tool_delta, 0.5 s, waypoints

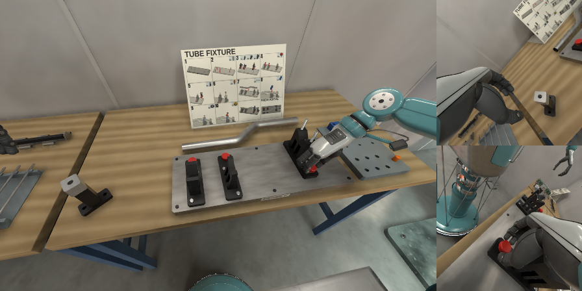R 292 424 292, 0 100 1, -97 1 -25, 29, tips 14 25 124, 22 69 125, 4 69 124. L -409 240 175, 0 100 0, 0 0 -100, 47, tips 15 -16 125, 24 -77 126, 6 -78 125. Base. Camera 1337, 0 75 67, 100 0 0

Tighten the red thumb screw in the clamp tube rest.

R499500500500500427489t502510499i499493499m501496499 L500500500500500500501t500501500i500500500m500500500
